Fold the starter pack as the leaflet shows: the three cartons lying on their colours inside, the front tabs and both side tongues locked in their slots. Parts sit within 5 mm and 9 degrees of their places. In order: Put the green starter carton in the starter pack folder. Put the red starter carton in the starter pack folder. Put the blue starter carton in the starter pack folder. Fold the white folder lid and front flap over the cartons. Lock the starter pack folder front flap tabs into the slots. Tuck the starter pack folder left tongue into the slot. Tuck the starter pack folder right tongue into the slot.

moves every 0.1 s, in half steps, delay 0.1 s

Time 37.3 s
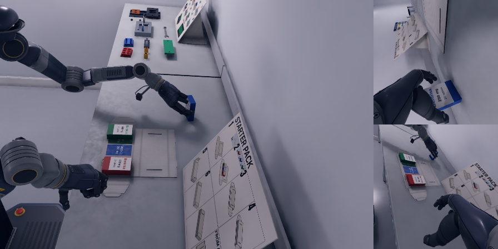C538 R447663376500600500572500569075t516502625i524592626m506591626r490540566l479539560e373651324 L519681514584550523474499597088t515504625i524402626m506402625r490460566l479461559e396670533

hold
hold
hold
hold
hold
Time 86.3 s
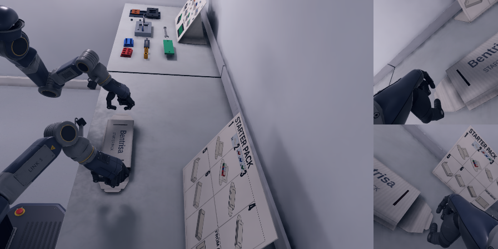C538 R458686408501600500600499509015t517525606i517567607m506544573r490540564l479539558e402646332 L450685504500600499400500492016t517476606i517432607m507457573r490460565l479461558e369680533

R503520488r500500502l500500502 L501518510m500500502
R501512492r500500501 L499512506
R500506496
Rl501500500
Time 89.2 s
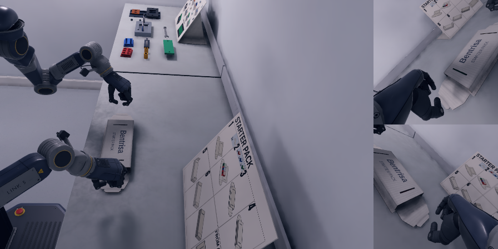C538 R458682404506599510586489550010t517529607i518563608m506543574r490540566l479539559e388642323 L450680507508599491406510534009t517471606i518438608m506456575r490460566l479461559e363679537

R500494496507466493500t500499498i501494497m500500499r500500499l500500499 L496498504493536491500t500502499i501505498m500500499
R502496496507466491500t500498500i500498500m500501500r500500501l500500501 L498498502493536491500t500502500i500502500
R502498496507464491500t500502500l500500501 L498498504493536493500t500498500
R500500498507464493500m500500501r500500501l500500501 L498500504495536492500t500497501i499498501e506486520
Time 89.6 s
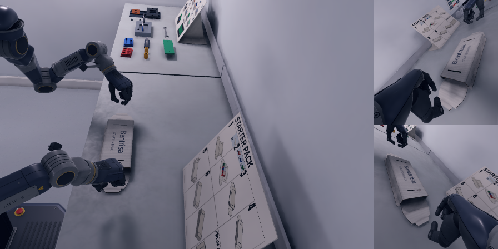C538 R459681403508598517569482570008t518529606i518560607m506544574r490540566l479539559e383640321 L450680507511598483420518557007t517471606i519441607m506456574r490460566l479461559e362678539

R498500498507464493500t500503499i500497499r500500499 L500500504495534492500t500497500i500501500m500500501
R498500500507464493500t501509496i502491495m500500497r500500497l500500497 L500502504493534493500t501493496i501507496m500500498r500500498l500500499
R498502498507464493500t500501500i500501500m499500500r500500499l500500499 L498504502493536493500t500499500i500499500m500500501r500500501l500500501
R498504498507464493500m500500501r500500501 L498504502495536492500r500500501
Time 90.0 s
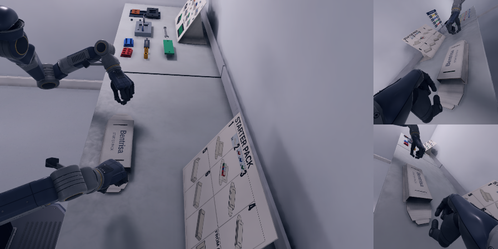C538 R459681403507596525547474585000t518536605i519555605m506544573r490540565l479539558e383645323 L450680508511597476439525575000t518465605i519444606m507456573r490459565l478461559e364675542

R500504496507464491500l500500501 L500504504495536490500i499496502
R500506496505464491500e525512514 L500506504493536491500
R500508498505464493500 L500506502493534493500
R500508498505466493500 L498506500495532492500
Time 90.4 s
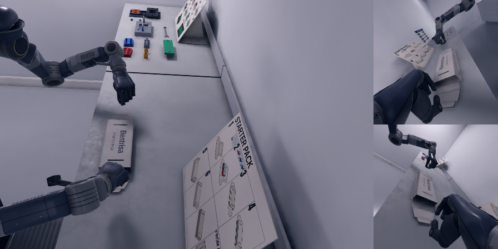C538 R459682402505595532520468592004t518533606i518561608m506543574r490540566l478539559e387650327 L450682508510595469464532588004t517467607i518440608m507456575r490460566l478461560e369672545

R498504500504480496500 L498504500498520496500
R498500500
R498498498500498500500
hold
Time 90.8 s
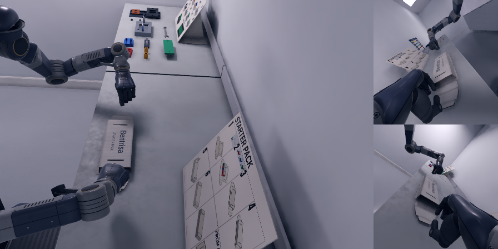C538 R459683402503594535507465593004t518533606i518561608m506543574r490540566l478539559e390651329 L450682508508594466476535591004t517467607i518440608m507456575r490460566l478461560e373671546

R498500500
hold
hold
R501522514488502501500t500492501i499508500 L499522510512500503500t500508501i499492500
R505542528476500502500t499491500i498510500e535480505 L499542516523500506500t500509500i499490500e503488512
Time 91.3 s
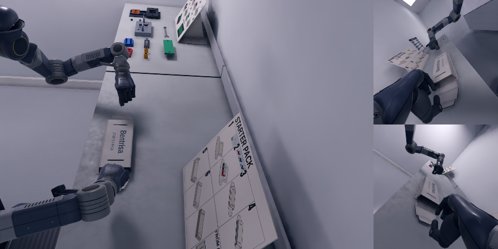C538 R459684402503594534507466594004t518533606i518561608m506543574r490540566l478539559e391651329 L450683508508594468476533591004t517467607i518439608m507456575r490460566l478461560e373671546

R503546528474500502500t499491500i499508500e537478505 L503546508523500506500t500509500
R500542518478500502500e529484505 L502542496520500504500
R497530512486500499500 L499530490514500503500
R497520506492500499500 L499518490508500501500
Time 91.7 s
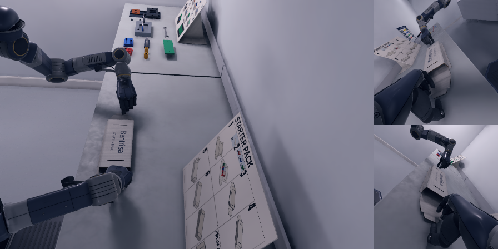C538 R460694407501599517508483598019t517523607i517570608m506543574r490540566l478539559e398648330 L451693510503599483475517595019t517477607i517430608m507456575r490460566l478461560e373669547

R496512504 L499512492
R498508504 L499508492
R497506508 L499506492
R497506512t501500501 L501504490
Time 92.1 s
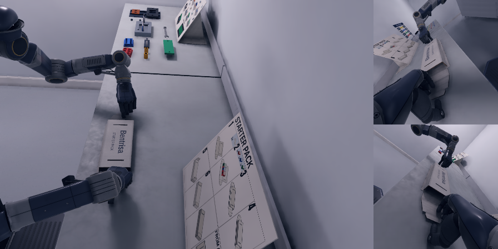C538 R460696408502599514508486599019t516523606i517570608m506543574r490540566l478539559e399648331 L451695509503599486475514596019t517477606i517430608m507456575r490460566l478461560e373670546

R497506514 L501504488
R497506514 L501504486t499500500
R497506510
R497504506 L497502494
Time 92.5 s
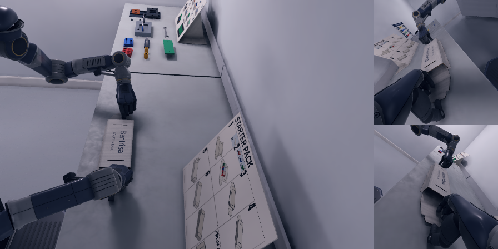C538 R460696410502599514508486599019t516523606i517570608m506543574r490540566l478539559e400648331 L451695507503599487474514596019t517477606i517430608m507456575r490460566l478461560e374670546

R497500506 L500498496t500499501
R496496504 L500494496
R496490504 L498488496
R496486502t501502500 L498484496
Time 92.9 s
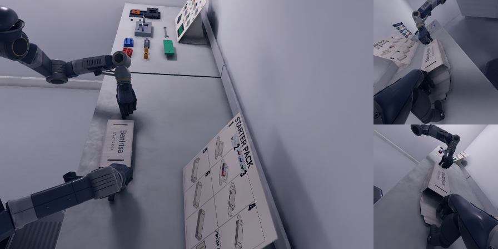C538 R460695410501599514508486599020t517522607i517570608m506543574r490540566l478539559e400648331 L451695506503599486475514596020t516478608i517430608m507456575r490460566l478461560e374670546

R496488502 L498488498500500500500t501497499
Lt501497498
Rt501503499
Lt501496498
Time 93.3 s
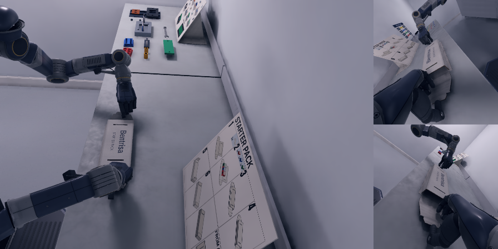C538 R460694411501599514508486599020t517522608i517570608m506543574r490540566l478539559e400647331 L451693506503599486475514596020t516478607i517430608m507456575r490460566l478461560e375670546

R498496502 L498498496
R496490502t501504499 L498492496
R496484504t501504498 L497484494
R497478508502500500500e506488497 L499478492498500498500t501496499
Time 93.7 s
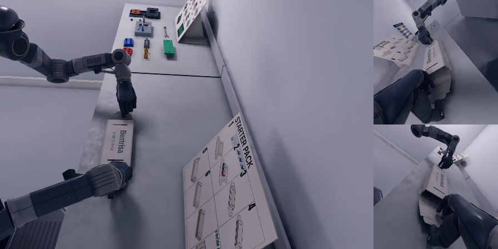C538 R460692411501599514508486599020t517522607i517570608m506543574r490540566l478539559e400647331 L451692506503599486474514596019t517477606i517430608m507456575r490460566l478461560e375670546

R495476511504500500500t501505498e506490499 L501476490496500498500
R495474513506500499500t500505498e504494500 L499474486494500499500
R496474516506500499500 L498474482
R496474520506500499500 L498474478496502498500
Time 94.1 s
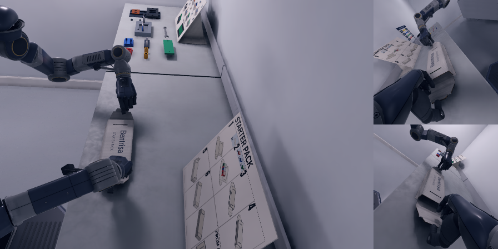C538 R460687412502599517508483598019t517523606i517570608m506543574r490540566l478539559e401645330 L452687504504599483474517595019t517477606i517430608m507456575r490460566l478461560e376669547

R497476516504500500500t500501500 L500474482496500498500t500499500
R497480512504500500500t500498501 L501478486494500499500t500502501
R497484512504500500500t500497501 L501484490
R497490508504500500500 L499492494498500500500
